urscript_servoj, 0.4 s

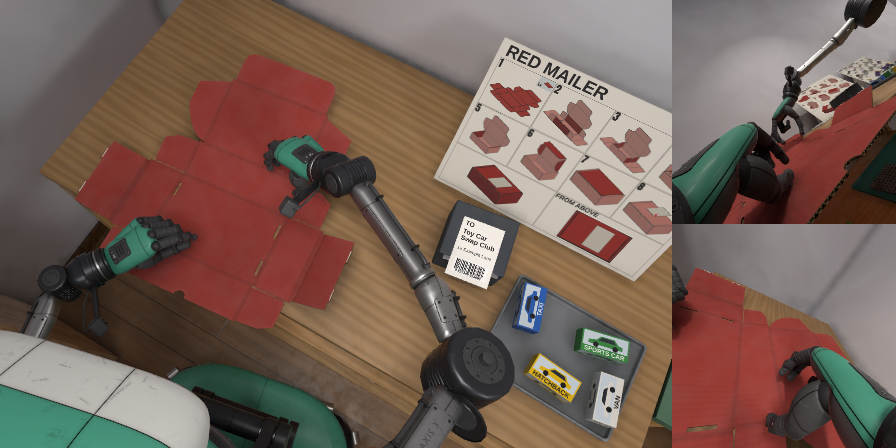R joints 73 29 -77 80 86 -42 -13, 565 29 50, -4 20 -98, 54 83 15, 54, tips 15 13 124, 23 82 126, 6 82 125, -10 40 66, -22 39 60. L joints -24 13 11 116 110 -48 -95, 395 164 19, 57 -54 -62, -45 42 -79, 0, tips 15 -39 122, 15 -64 126, 6 -44 75, -10 -40 66, -22 -39 59. Torso joints 227. Base. Camera 190 -183 960, 33 9 -94, 32 -95 2
servoj([1.2753, 0.5031, -1.3508, 1.4049, 1.4930, -0.7414, -0.2236]) # right
rq_move(111) # right
set_thumb([0.015, 0.013, 0.124]) # right
set_index([0.023, 0.082, 0.126]) # right
set_middle([0.006, 0.082, 0.125]) # right
set_ring([-0.010, 0.040, 0.066]) # right
set_little([-0.022, 0.039, 0.060]) # right
servoj([-0.4225, 0.2275, 0.1982, 2.0301, 1.9121, -0.8294, -1.6512]) # left
rq_move(255) # left
set_thumb([0.015, -0.039, 0.122]) # left
set_index([0.015, -0.064, 0.126]) # left
set_middle([0.006, -0.044, 0.075]) # left
set_ring([-0.010, -0.040, 0.066]) # left
set_little([-0.022, -0.039, 0.059]) # left
set_torso([0.227])
set_base([0.000, 0.000, 0.0000])

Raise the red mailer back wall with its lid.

servoj([1.1974, 0.6783, -1.2846, 1.5257, 1.4743, -0.6033, 0.0053]) # right
rq_move(197) # right
set_thumb([0.015, 0.029, 0.124]) # right
set_index([0.023, 0.063, 0.126]) # right
set_middle([0.006, 0.062, 0.125]) # right
set_little([-0.021, 0.039, 0.060]) # right
servoj([-0.4185, 0.2261, 0.1953, 2.0202, 1.9102, -0.8299, -1.6559]) # left
rq_move(197) # left
set_thumb([0.014, -0.017, 0.126]) # left
set_little([-0.021, -0.039, 0.059]) # left
set_base([0.000, 0.000, 0.0002])
